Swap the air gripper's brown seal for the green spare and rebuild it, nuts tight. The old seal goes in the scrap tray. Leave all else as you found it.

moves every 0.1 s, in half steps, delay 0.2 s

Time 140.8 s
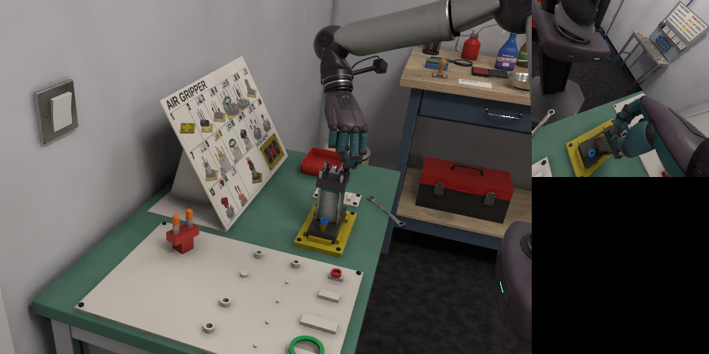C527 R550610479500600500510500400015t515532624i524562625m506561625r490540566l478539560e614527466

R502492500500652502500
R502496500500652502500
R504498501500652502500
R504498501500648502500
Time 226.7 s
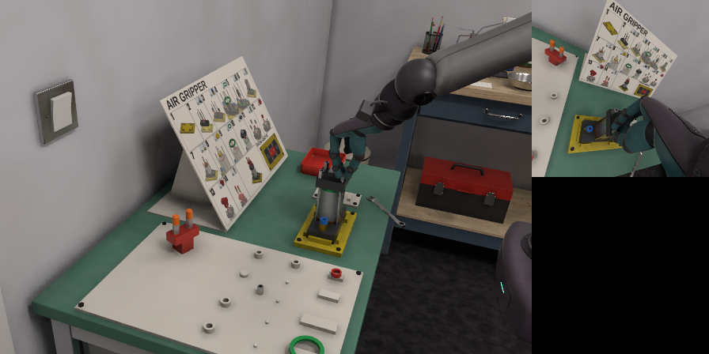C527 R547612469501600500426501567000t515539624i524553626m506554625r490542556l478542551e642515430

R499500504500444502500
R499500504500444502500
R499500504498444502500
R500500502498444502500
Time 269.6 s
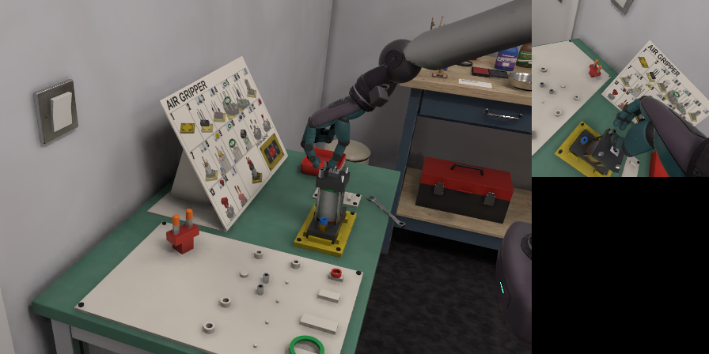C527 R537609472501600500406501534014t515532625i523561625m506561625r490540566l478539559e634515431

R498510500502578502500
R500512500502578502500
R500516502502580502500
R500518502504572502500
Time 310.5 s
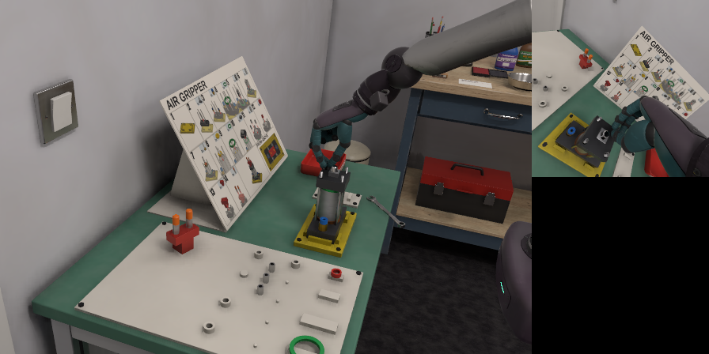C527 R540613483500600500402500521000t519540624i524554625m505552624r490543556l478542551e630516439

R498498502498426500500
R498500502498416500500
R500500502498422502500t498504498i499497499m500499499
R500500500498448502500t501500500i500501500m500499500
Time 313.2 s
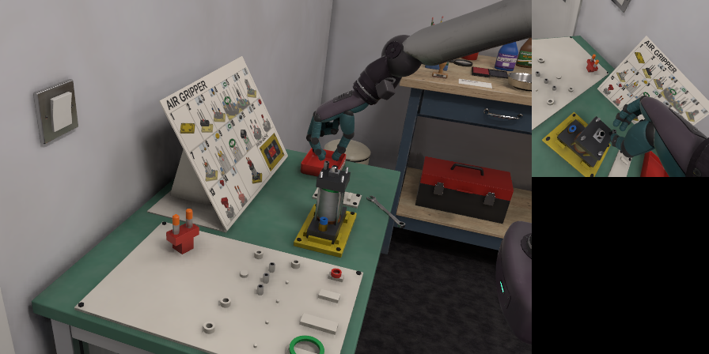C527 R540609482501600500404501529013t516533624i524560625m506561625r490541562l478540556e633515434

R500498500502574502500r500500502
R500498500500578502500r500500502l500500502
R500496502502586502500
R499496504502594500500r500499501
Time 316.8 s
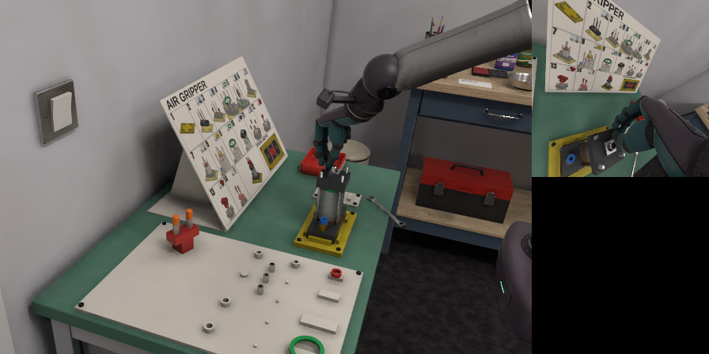C527 R540613482501600500446501584001t515539624i524555626m506554624r490541557l478541552e627516428

R502500500500442500500
R500500502500442500500
R500498502500442502500
R500498502502442502500
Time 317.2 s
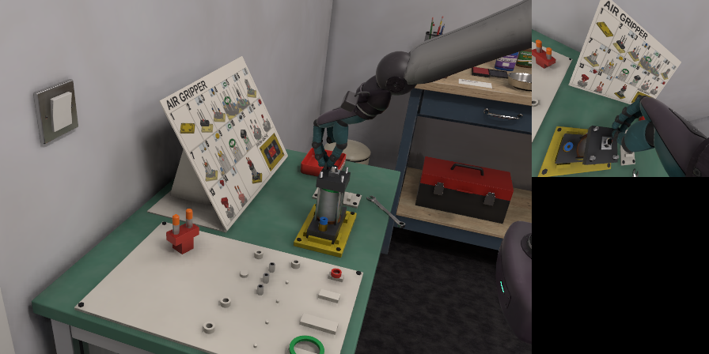C527 R540613482501600500422501562000t516540624i524555626m505555624r490542556l478542551e630515431

R500498502502442502500
R500498502500442502500t500510496i499493497m501498499r500501500
R498498502500442502500
R498498500500442502500
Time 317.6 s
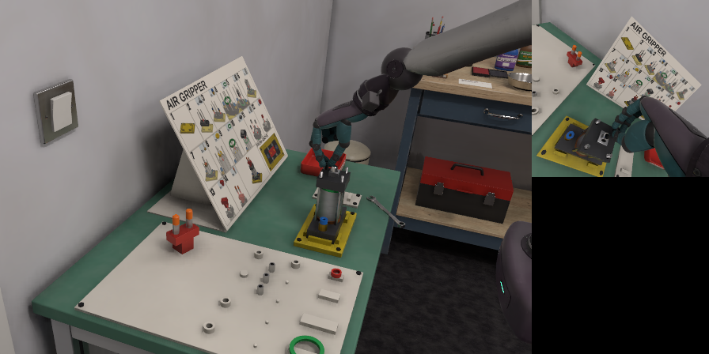C527 R540613482501600500406501535000t516540624i524555626m505555624r490542556l478542551e630516435

R498498500500438502500
R500498500500434502500i499496498
R500498500500424500500
R500498500500414500500t501510497i499496499
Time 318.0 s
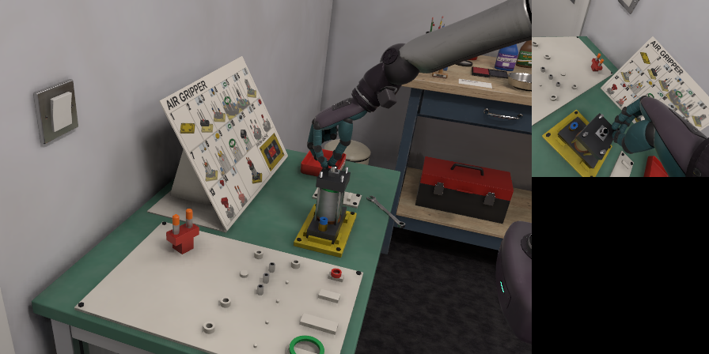C527 R540613483500600500400500503001t515539624i524554625m506555624r490543556l478542551e627516440

R500498500500426500500t500505499i499498500m500499500
R500498498498452502500t500499500i500501500m500501500
Rt500498500i500503500m500503500
R502500498500490500500t500496500i500505500m500505500
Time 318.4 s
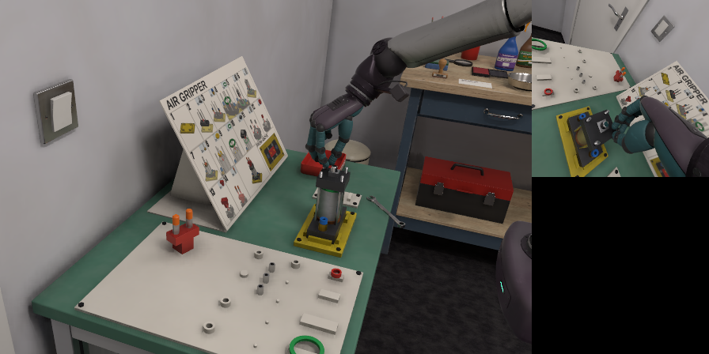C527 R540613483500600501407500463002t515538624i524554625m507555624r490543556l478542551e622518446

Rt500498499i500504500
Rm500502500
hold
hold
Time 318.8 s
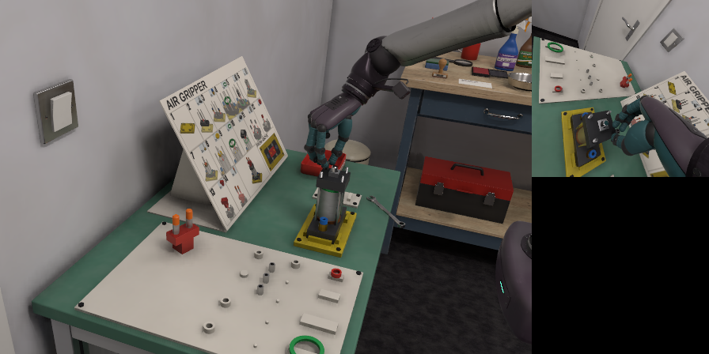C527 R540613483500600500410500457010t515534624i524558625m506560624r490543556l478542551e621519447

Rt500499500i500501500m500501500r500498503l500499503
Ri500502501m500501501r500499503
Rr500498506l501498506
Rt500499501m500501501r500500504
Rl500500503
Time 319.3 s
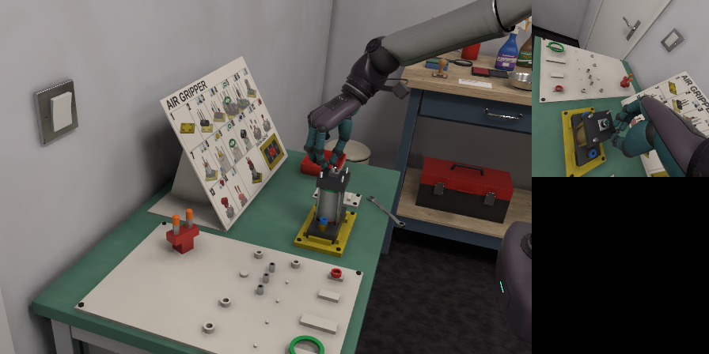C527 R540613483500600500410500456012t515533624i524560625m507561625r490542559l478541553e621519447

Rr500500502l500500502
Rr500500502l500500502
R502492500500514500500r500500502l501499502
R502482498498532500500r500500502
R502476498498560500500
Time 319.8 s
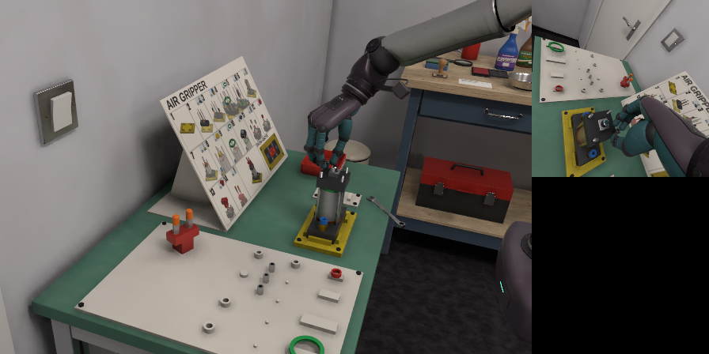C527 R540613483500600500410500457014t515532625i524561626m507561625r490541564l478539558e622519447

R504474499500586500500r500499501
R504478499500598502500r500499501
R502484498502594502500
R500490500502586502500e530494453
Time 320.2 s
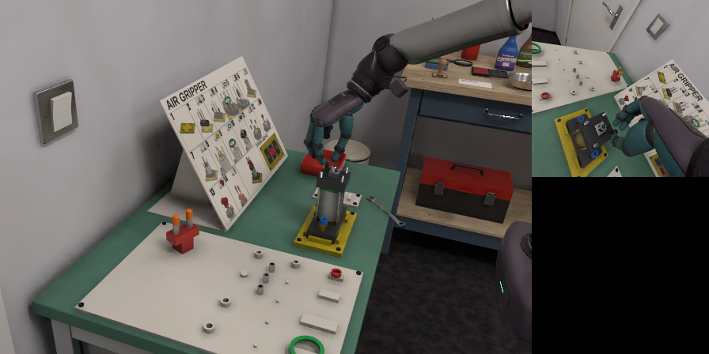C527 R540610483501600499401501489014t515532625i524561626m507561625r490541565l479539559e628516439

R500496500502580502500e518496458
R500498498500574502500
R500496498500572502500
R500496500500570502500
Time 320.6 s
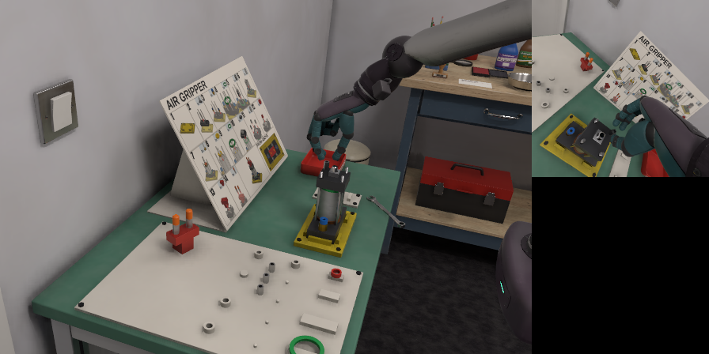C527 R540609482501600499407501536014t515532625i524561626m507561625r490540566l479539559e632515432

R498496500502572500500
R498498502502578500500
R500498502502588500500
R499496504502600500500
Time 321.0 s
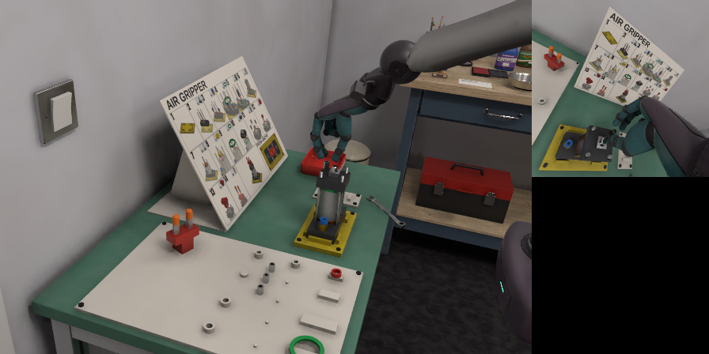C527 R540609482501600499427501569014t515532625i524561626m507561625r490540566l479539559e631515429

R499496504502618500500
R500496502504632501500e392530448
R500498500502644500500
R500500498502648498500
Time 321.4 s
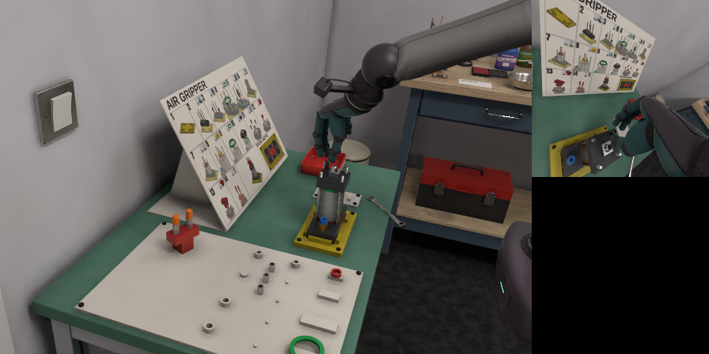C527 R540608482500600498475502597014t515532625i524561626m507561625r490540566l479539559e620518424

R500508498500652498500
R500518498500646498500
R500528498498630498500
R502528498498604498500
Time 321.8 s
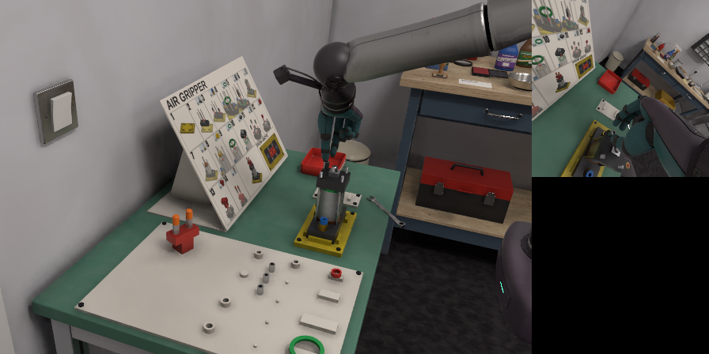C527 R540609483499600500553500585014t515532625i524561626m507561625r490540566l479539559e598527418

R502522498498566500500
Rt500506500i500493500m500495500
R504504501498514500500
Rt500506500i499492500m500494500
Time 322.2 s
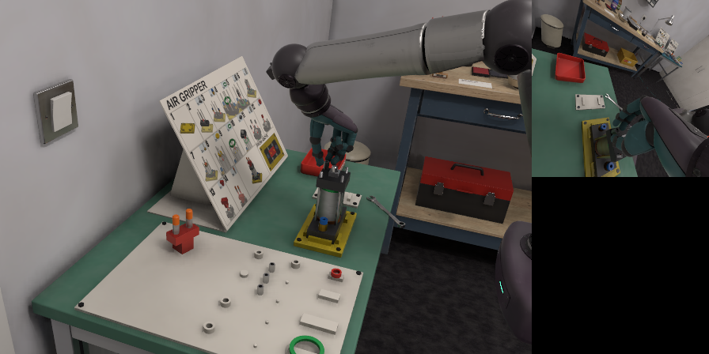C527 R539613482500600501589500546014t515532625i524561626m507561625r490540566l479539559e586535419

R502500500498502500500t500505500i499497499m500494500
R502500500498486500500t500501500m500494500
R502500500498444502500t500505498i499494498m500498499
R502500500500400502500t500509496i499492497m499498497r500500498l500501498
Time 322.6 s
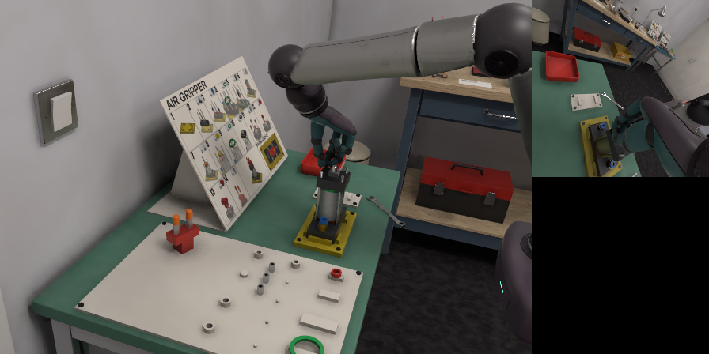C527 R540613482500600500590500543003t515537625i524555627m507555626r490540566l479539559e586536420

R504498501500368502500t500511496i498491497m499498497r500500497l501500497
R502498500500354500500t501511496m499496497
R504498499502352500500t502512496r500500497l501501498
R504498499502356500500r500500497l501500498
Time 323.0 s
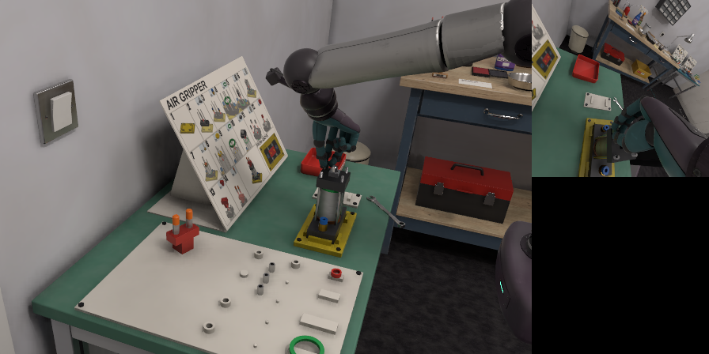C527 R540613482499600499557501582000t514538624i524553626m506554625r490540564l479539557e600526418

R504498499502370500500l500500498
R504498499502386502500r500500497l500500498
R502498500502402502500l500500498
R504498501502416502500
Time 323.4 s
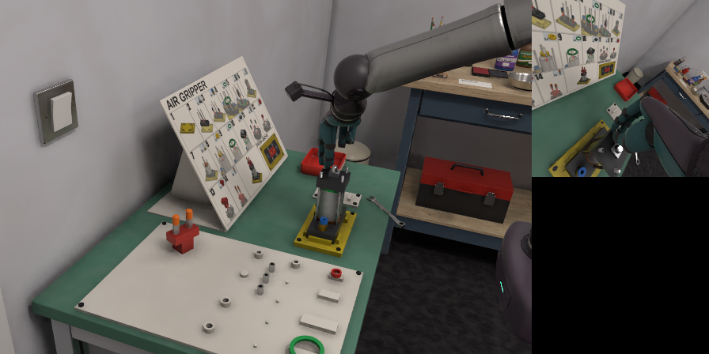C527 R540613482501600499485501599000t514538624i524553626m505554624r490540561l479539555e619518423

R502498500502428502500r500501497l500501498
R502498500502436502500t502508498i499495499m501498500
R502498500500440502500
R502498502500442500500r500501499l500501499
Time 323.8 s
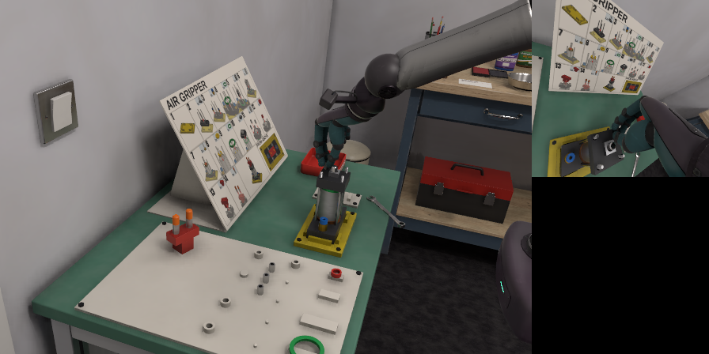C527 R540613482500600499442501582000t515539624i524553626m505554624r490541558l479540552e627516428

R502500500500442500500t500509497i498493497m500496498r500502499
R500500500500444500500t501508497i498494498m500497498
R502500500502444502500t501509497
R502498500502442502500t502510497m500496498r499501500
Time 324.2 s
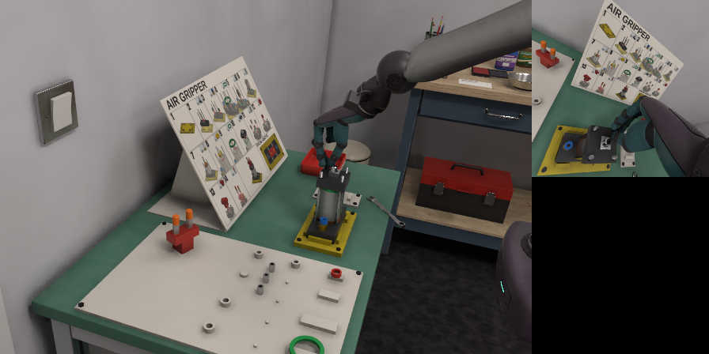C527 R540613482501600499419501559000t515539624i524553626m506555625r490542556l478541551e630515432

R502498500502442502500t502511496i498494497
R500498502500442502500
R500498502500442502500t501508498i499495498
R500498500500440502500
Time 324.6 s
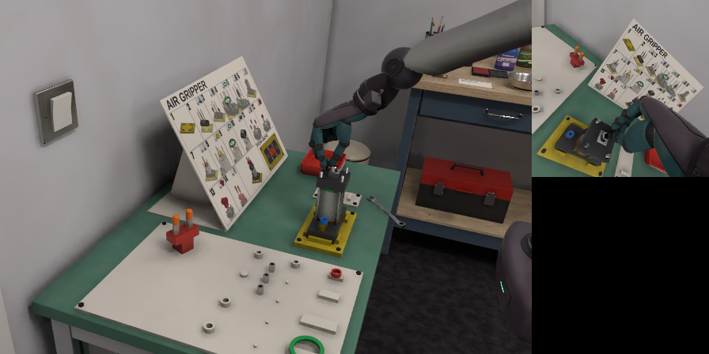C527 R540613482501600500405501532000t515539624i524553626m506555625r490543556l478541551e630516436

R500498500500436502500m500497499
R500498500500428502500t502509497
R500498500500418502500
R500500500500416502500t501506498i499497499m500498499
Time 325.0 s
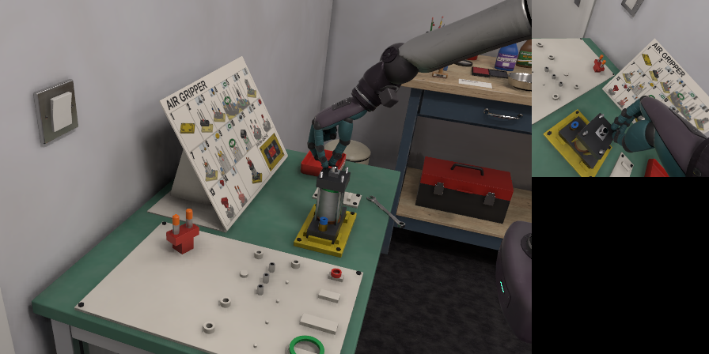C527 R540613483500600500400500499000t515538625i525552626m507554625r490543556l478541551e627516440

R500498500500438502500t500502500i500499500m500499500
Rt500499500i500502500m500502500
Rt500497500i500504500m500504500
Rt500494500i501509500m500508500r500499501l500500501
